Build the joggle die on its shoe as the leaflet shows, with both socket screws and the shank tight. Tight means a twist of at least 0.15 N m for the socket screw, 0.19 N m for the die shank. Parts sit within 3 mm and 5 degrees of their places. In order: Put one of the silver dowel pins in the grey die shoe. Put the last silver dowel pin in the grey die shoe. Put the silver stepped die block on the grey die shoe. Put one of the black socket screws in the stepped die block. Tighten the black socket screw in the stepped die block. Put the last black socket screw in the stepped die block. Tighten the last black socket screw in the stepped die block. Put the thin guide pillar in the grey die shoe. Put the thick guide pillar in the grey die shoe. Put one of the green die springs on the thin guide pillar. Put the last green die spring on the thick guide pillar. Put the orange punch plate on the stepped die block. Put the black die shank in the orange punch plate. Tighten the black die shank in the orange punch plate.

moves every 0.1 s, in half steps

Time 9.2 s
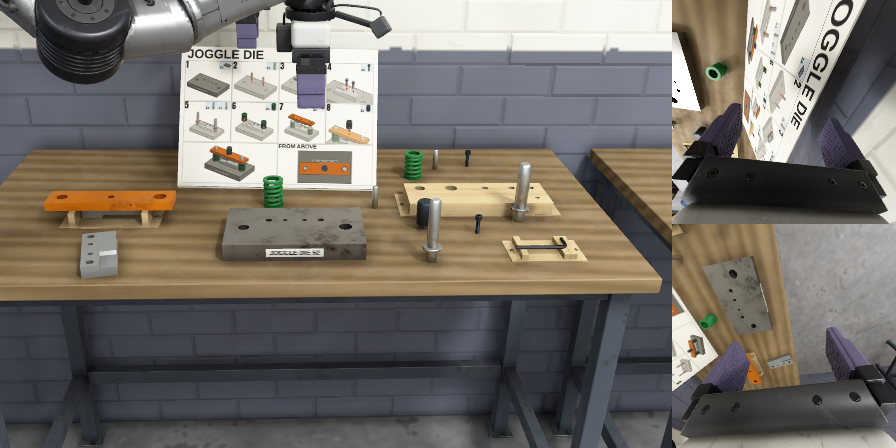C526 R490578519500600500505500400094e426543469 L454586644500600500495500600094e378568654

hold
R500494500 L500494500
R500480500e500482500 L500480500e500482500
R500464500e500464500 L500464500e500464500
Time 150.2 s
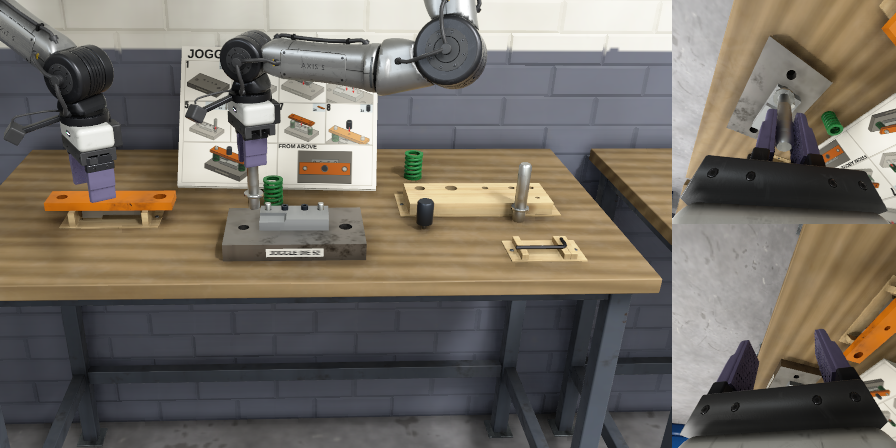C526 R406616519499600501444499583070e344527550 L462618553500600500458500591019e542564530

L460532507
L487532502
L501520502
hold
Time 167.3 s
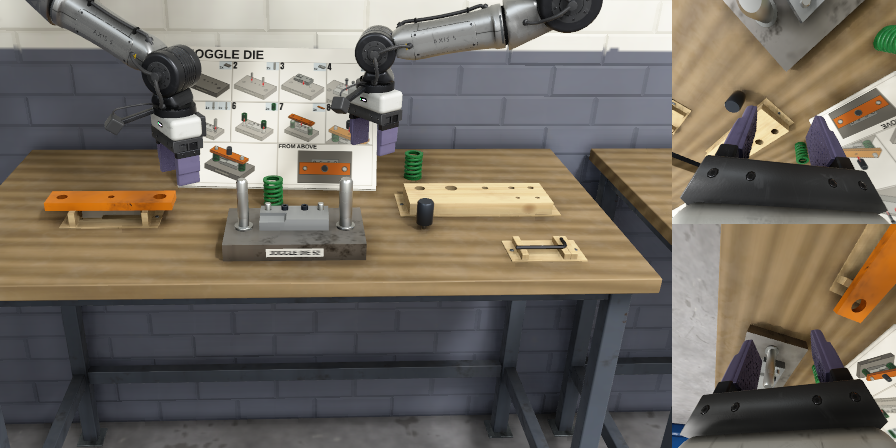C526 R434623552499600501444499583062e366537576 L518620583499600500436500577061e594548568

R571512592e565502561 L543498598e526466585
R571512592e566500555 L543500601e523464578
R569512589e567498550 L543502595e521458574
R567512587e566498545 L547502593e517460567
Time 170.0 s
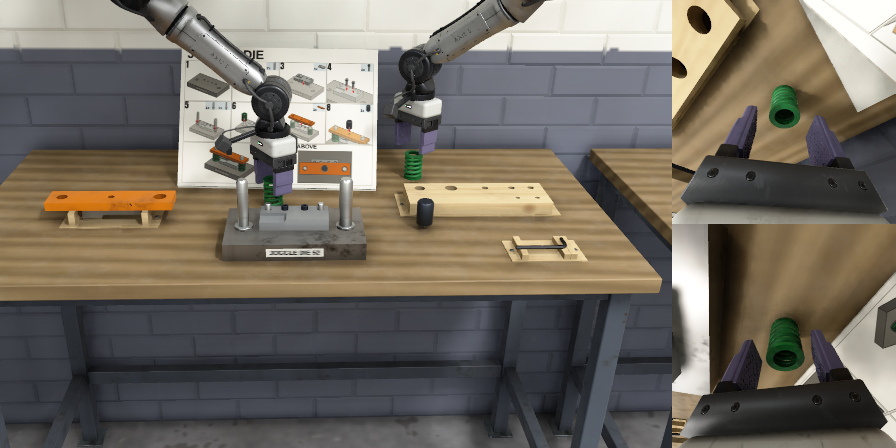C526 R469648596499600501444499583062e410545592 L543640634500600500436500577061e594539600

hold
R498500501
R498500501500500500460
R500500500500500500460
R500500500500500500460
hold
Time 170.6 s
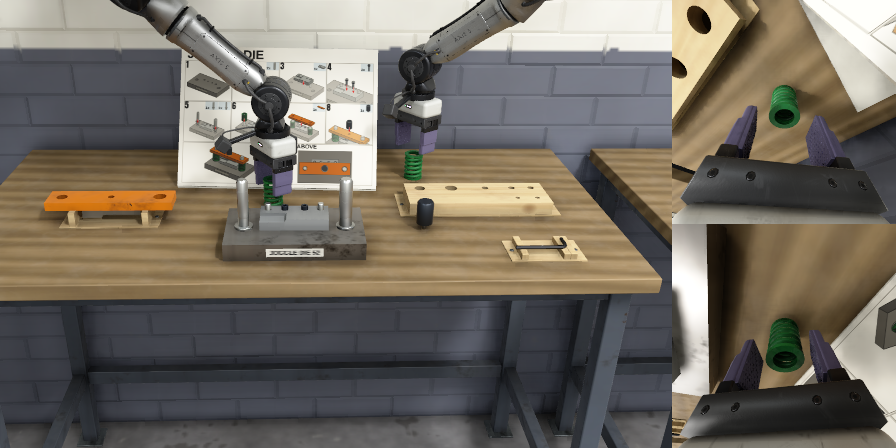C526 R469648596499600501444499583054e410545591 L543640634499600500436500577061e594539600

R500500500500500500460
R500500500500500500460
R500500500500500500490
R500500500500500500490
R500500500500500500490
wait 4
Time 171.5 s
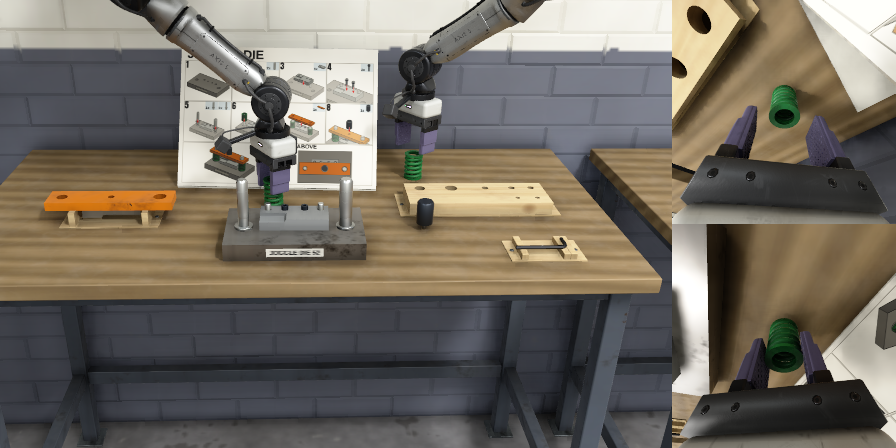C526 R469648596499600501444499583039e410545591 L543640634500600500436500577061e594539600

R500474500e483492508
R498446497e468478517
R492422483e458466524
R491412464e454462522
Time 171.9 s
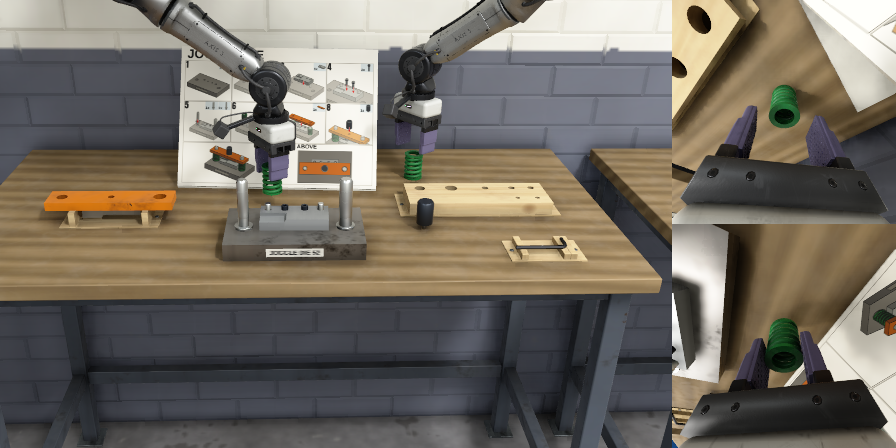C526 R468638594499600501444499583039e404541594 L543640634499600500436500577061e594539600

R485414444e452470513
R481426427
R478438414
R481444407
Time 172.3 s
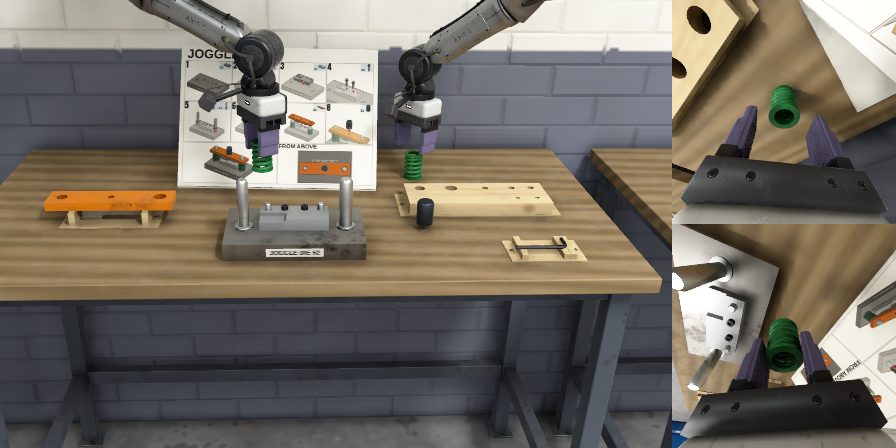C526 R465622580500600501444499583039e395537596 L543640634499600500436500577061e594539600

R481450404e474512479
R481456404e477520472
R480466410
R481478422
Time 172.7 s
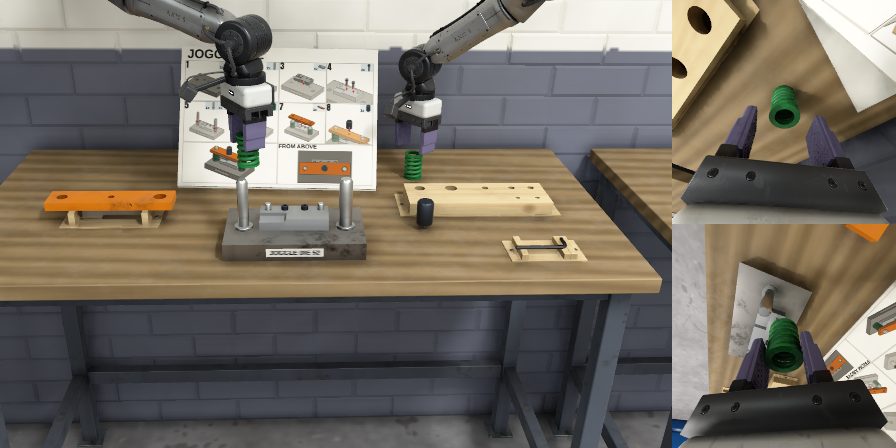C526 R460612560499600501444499583039e390540591 L543640634499600500436500577061e594539600

R487500450
R494520479
R498520497
hold
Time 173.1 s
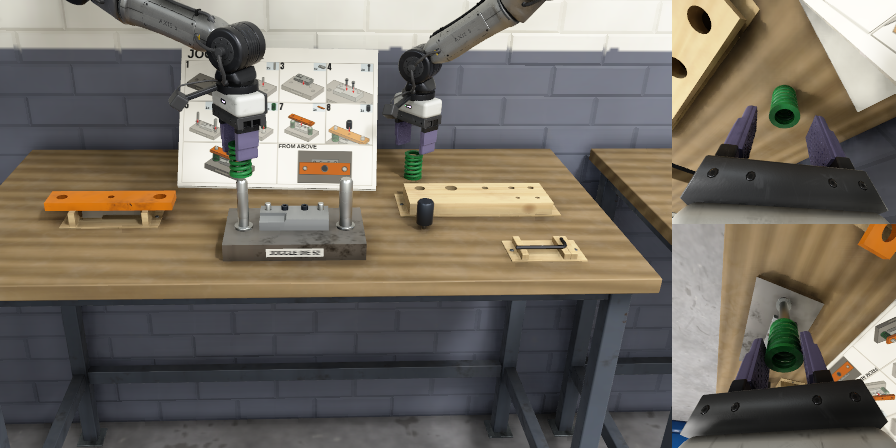C526 R458614553499600501444499583039e390542588 L543640634500600500436500577061e594539600

hold
hold
hold
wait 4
R501508502
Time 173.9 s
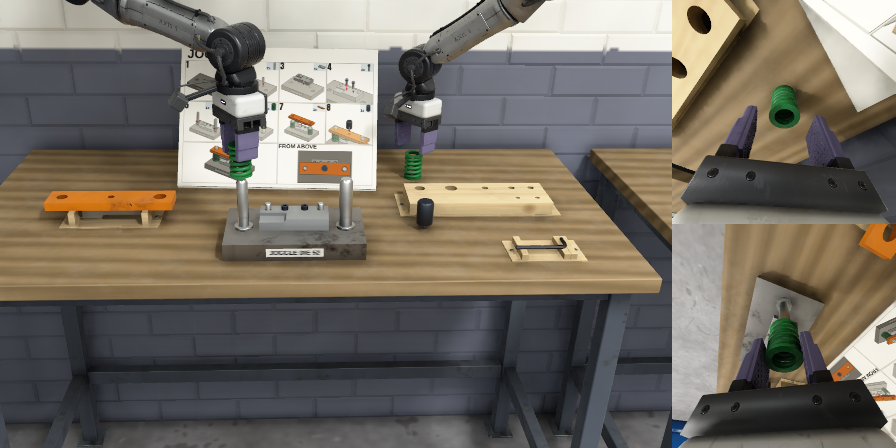C526 R458614553499600501444499583039e390542588 L543640634499600500436500577061e594539600

R502518503
R503522500
R502520499
R500518500e499508488
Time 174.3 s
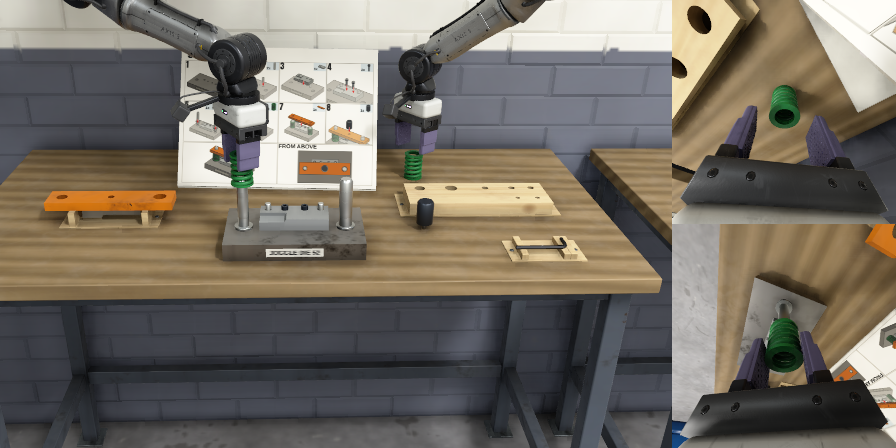C526 R459619553499600501444499583039e391544587 L543640634500600500436500577061e594539600

R500518500
R498524501
R500532503
R500540503
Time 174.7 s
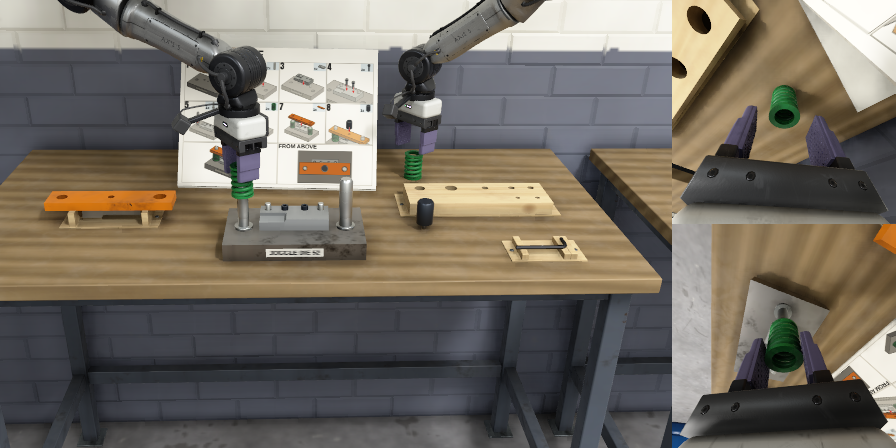C526 R459625554499600501444499583039e391545585 L543640634499600500436500577061e594539600

R502548499
R499552498
R500550500e510520480
R500538503
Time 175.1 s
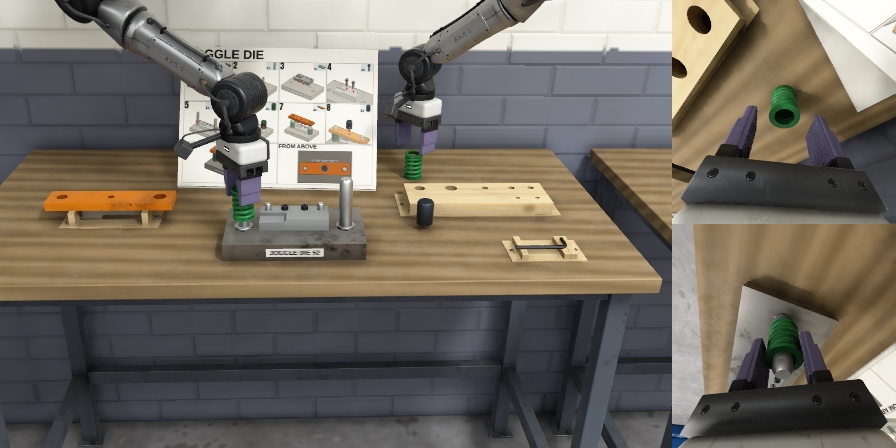C526 R459636554499600500444499583039e394549582 L543640634500600500436500577061e594539600

R501524502
R501512502
hold
hold
hold
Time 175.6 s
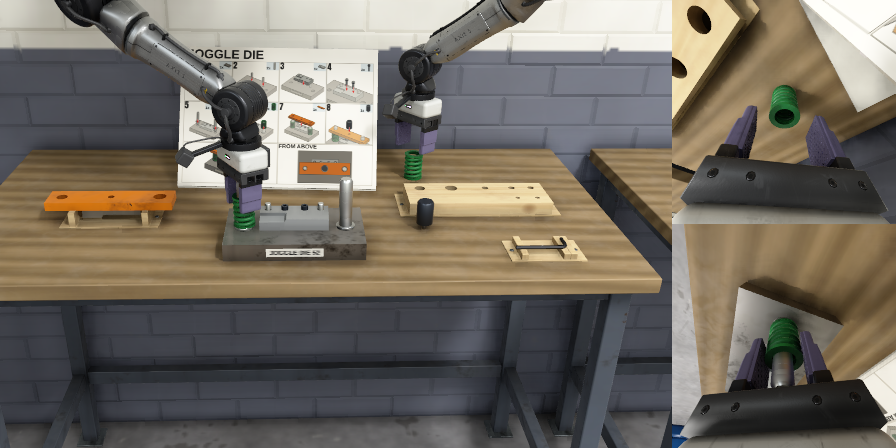C526 R459638554499600501444499583039e395550581 L543640634500600500436500577061e594539600

R498500501500500500514
R498500501500500500513
hold
R500498500
hold
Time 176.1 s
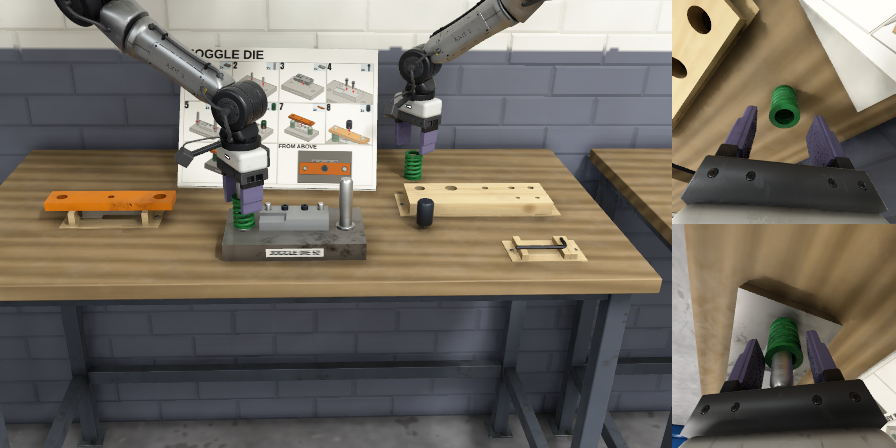C526 R459638554499600501444499583052e394550581 L543640634500600500436500577061e594539600

hold
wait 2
R500474497 L500512500
R499446498500498500500 L500524503
R489424506500486500500 L498528501
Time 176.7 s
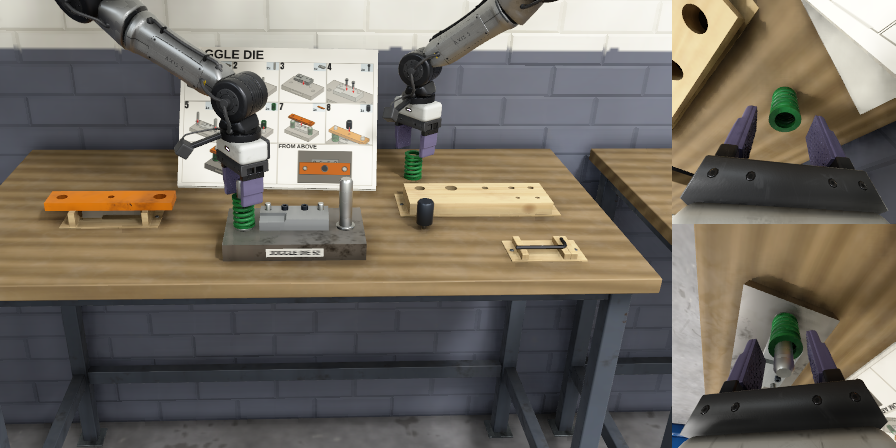C526 R459633554499600501444499583052e393548583 L543642634499600500436500577061e592541600

R476418511500472500528e445472503 L500526503
R454434515500450500500e420478477 L498524501
R434458519498428501500e404482452 L498520501500500500460
R428480524498418501500e403482437 L497510500500500500460
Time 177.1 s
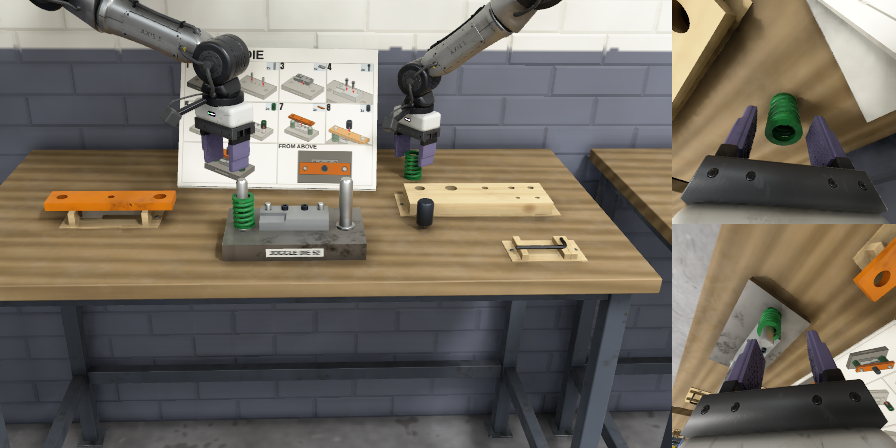C526 R450619557499600500419499559058e377543579 L543648634499600500436500577061e589544599

R429490528500416500500e413480433 L500502500500500500460
R429498528500416500500e420480430
R428504527500416500500 L500500500500500500460
R428504527500418500500 L500500500500500500460
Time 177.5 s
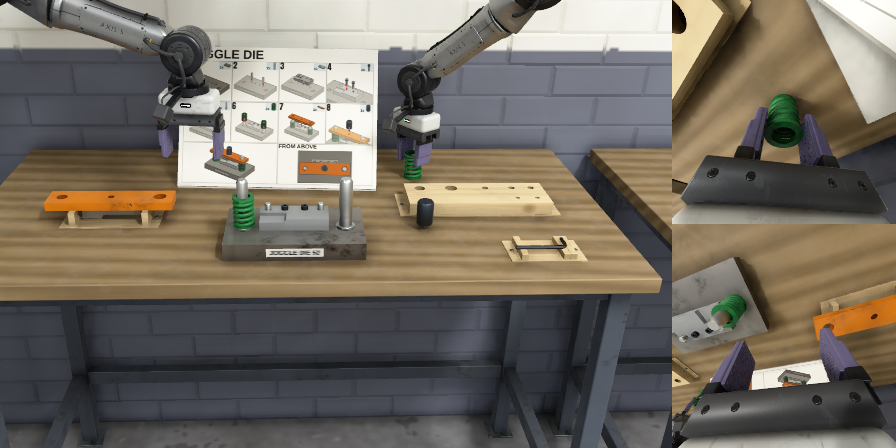C526 R435618563500600499400500500080e360539564 L543648634499600500436500577039e589544599

R424502529500418500500 L500500500500500500490
R423500530500418500500 L501500502502500499490
R424500529500418500500e456476438 L500500500502500499490
R426502531500418500500e464478442
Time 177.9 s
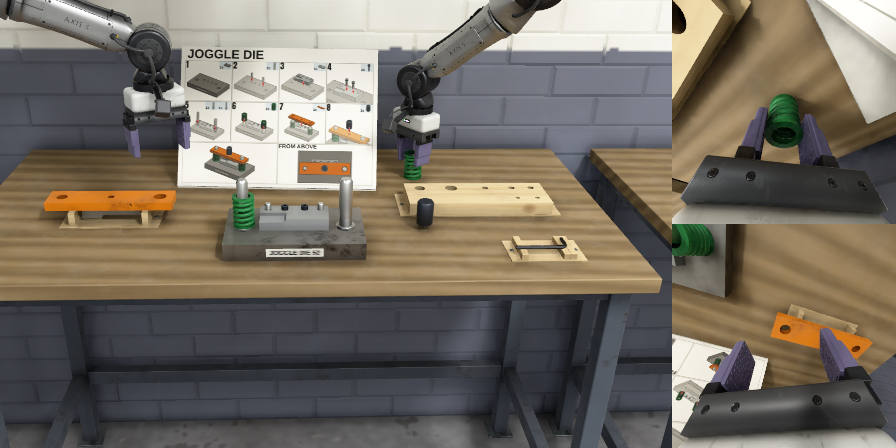C526 R419618569500600499418500442080e349533551 L543648634500600500436500577039e589544599

R428506527498418501500e470478450
R428508527498418501500e477480455
R430514523500418500500
R428528521500420500500
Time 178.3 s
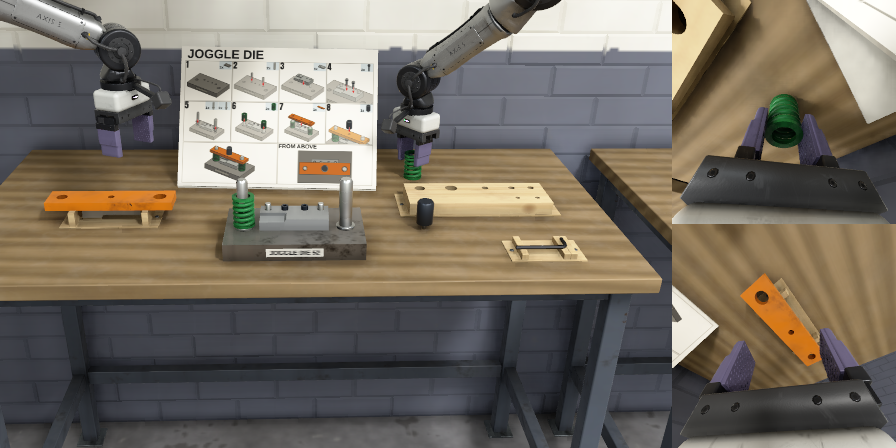C526 R403620575501600498467499406080e344529541 L543648634500600500436500577039e589544599

R433548520498428501500
R456574515498452501500
R482590509501478502500
R498578504
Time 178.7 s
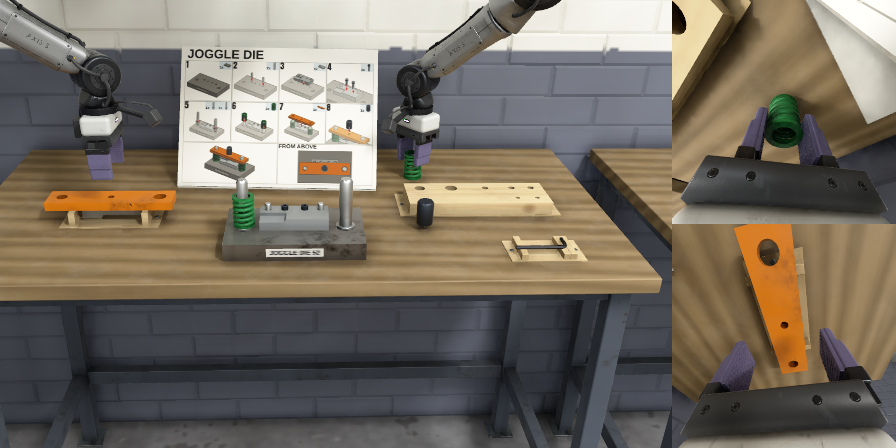C526 R393635578501600498504498400080e347533540 L543648634500600500436500577039e589544599

R501554502
R501526502500500500500
hold
hold
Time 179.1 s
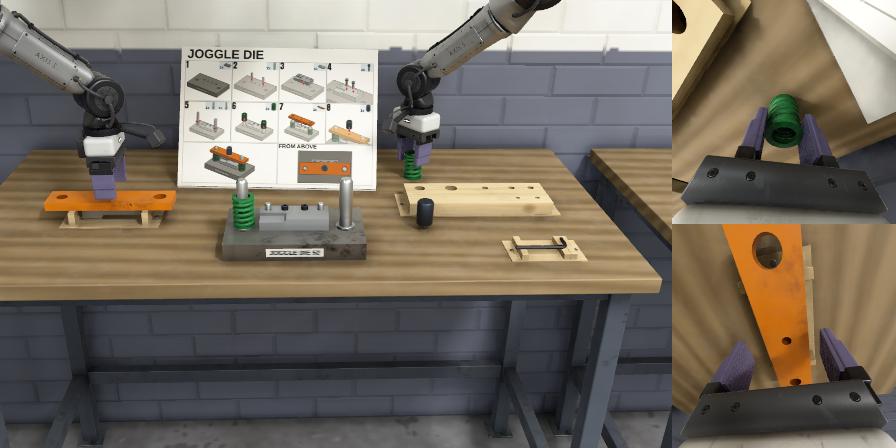C526 R394642578501600498504498400080e350537542 L543648634500600500436500577039e589544599

hold
L500474497
L497446490
L488422471
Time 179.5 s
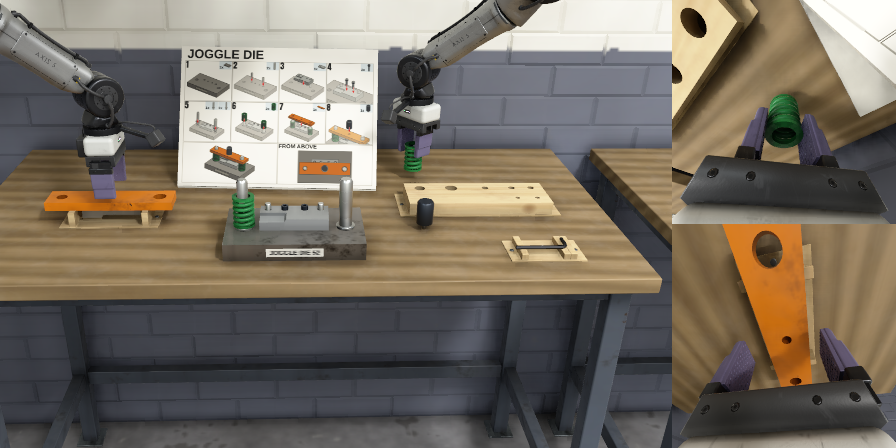C526 R394642578501600498504498400080e350537542 L543640633500600501436499577039e592541599

L475416449
R499500498 L463426427
L458444417e520494473
L453460407
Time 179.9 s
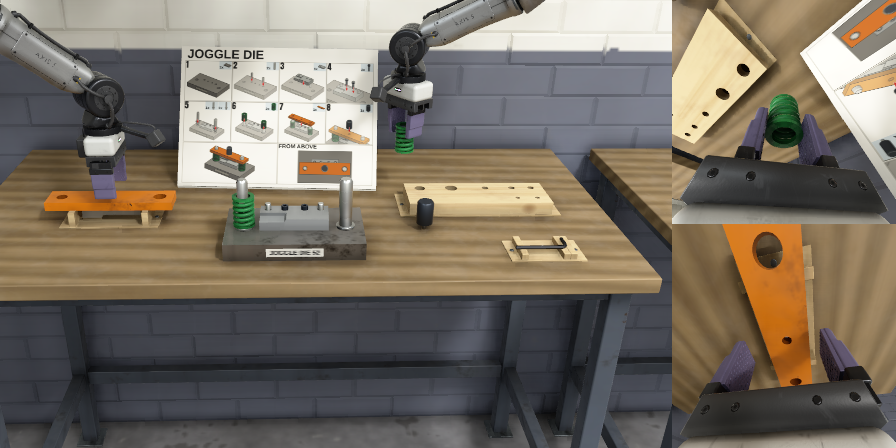C526 R394642578501600498504498400080e350537541 L535626617500600501436499577039e600535596

L453468403
L453470403
L453472403
L450472403
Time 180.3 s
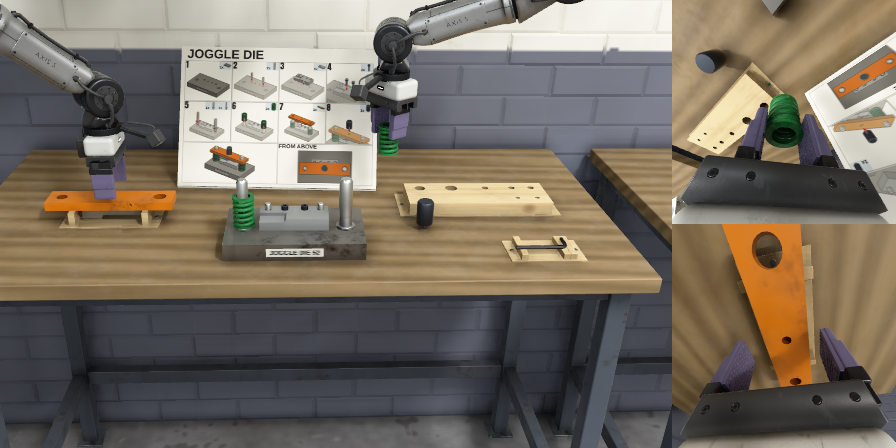C526 R394642578501600498504498400080e350537541 L525619597500600501436499577039e599539588

L447472402
L449470401
L453468400
L456468401
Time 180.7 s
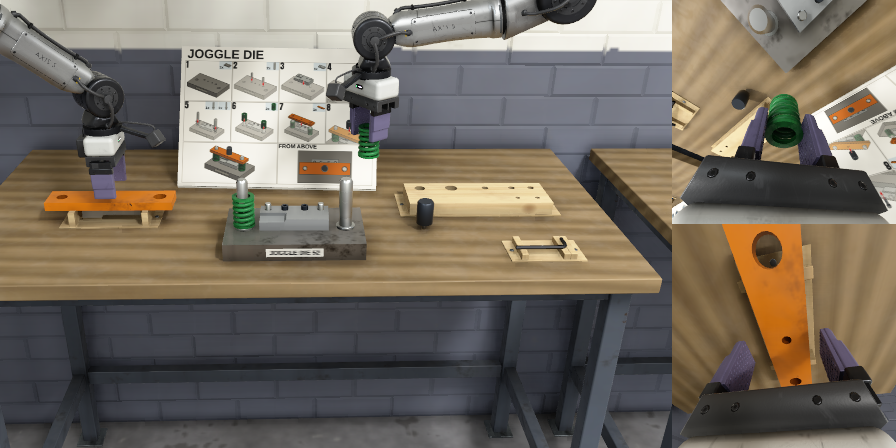C526 R393642578501600498504498400080e350537541 L514613575500600501436499577039e594547578

L457472402
L458480407
L462492419
L476512451
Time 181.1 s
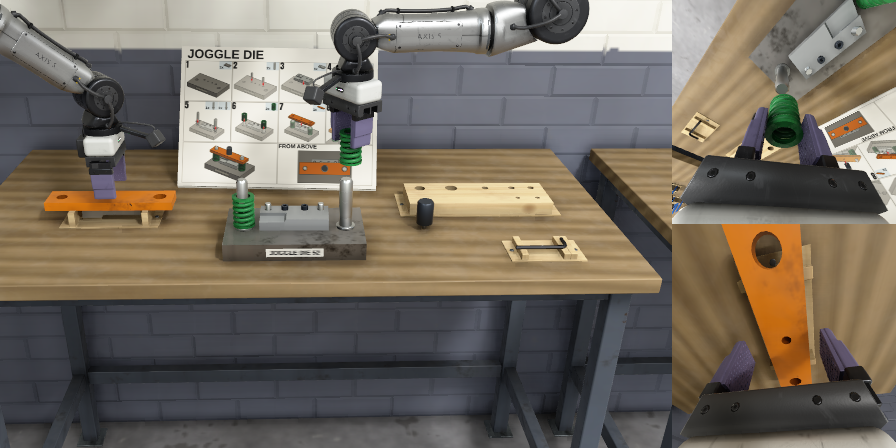C526 R393642578501600498504498400080e350537542 L505610557500600501436499577039e587554566

L493526480
L502520499
hold
hold
hold
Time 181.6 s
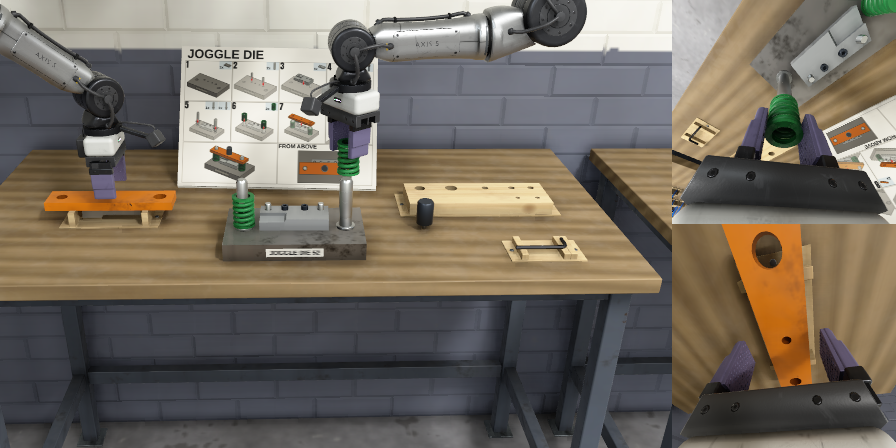C526 R393642578501600498504498400080e350537541 L505613556500600501436500577039e586555564

hold
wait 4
L496508495
L491516492
L492518493
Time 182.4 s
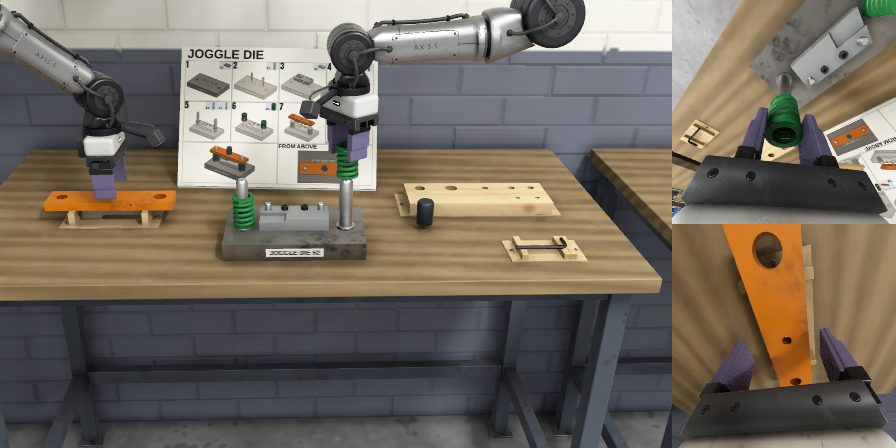C526 R394642578501600498504498400080e350537541 L505615555500600501436500577039e585555564

L496518498
L501518502
L500516500
L500516500498500501500
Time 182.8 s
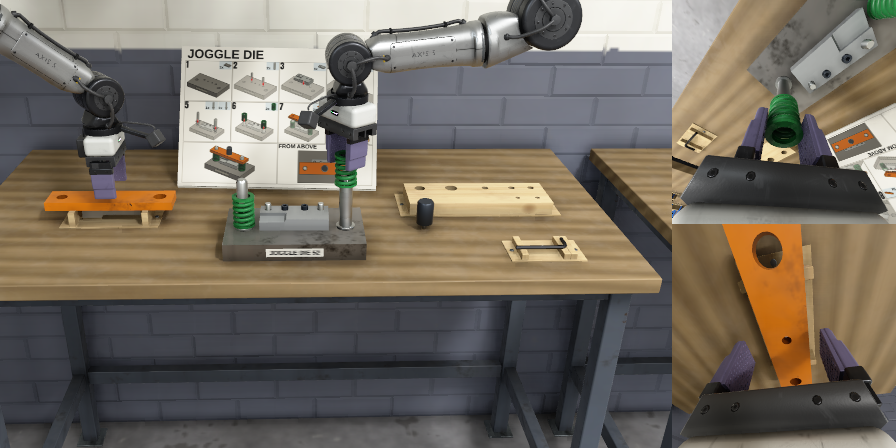C526 R394642578501600498504498400080e350537541 L504619555500600501436500577039e584556563

L500520500
L498528501
L498538501
L498546501
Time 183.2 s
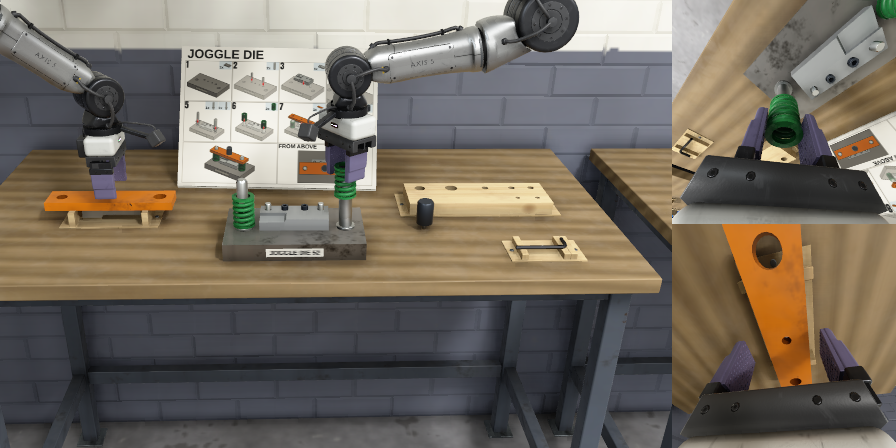C526 R394642578501600498504498400080e350537541 L504625555500600500436500577039e582557564

L499550498
L499548498
L499542498
L497532500
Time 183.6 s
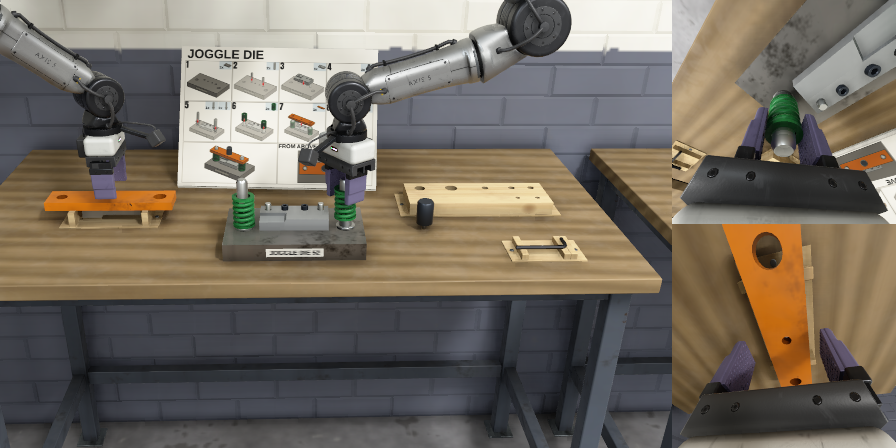C526 R394642578501600498504498400080e350537541 L504636555500600500436500577039e580559563

L497520500
L497508500
hold
hold
L497500500500500500514
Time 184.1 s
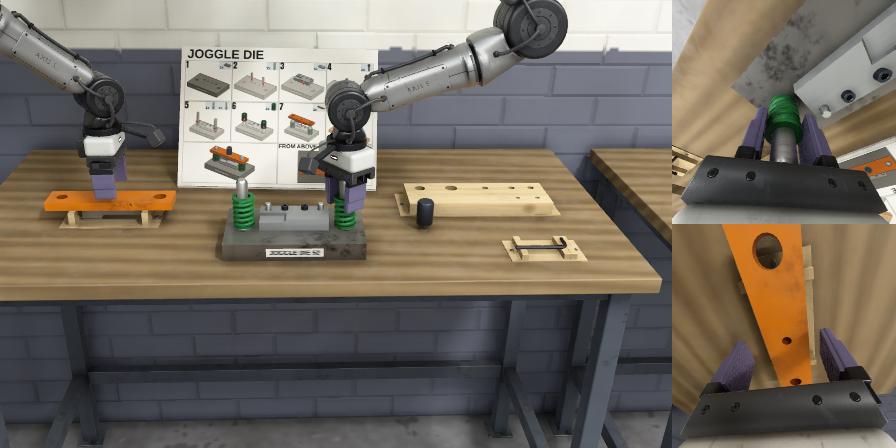C526 R394642578501600498504498400080e350537541 L504638555500600500436500577039e578559563

L497500500500500500513
hold
hold
hold
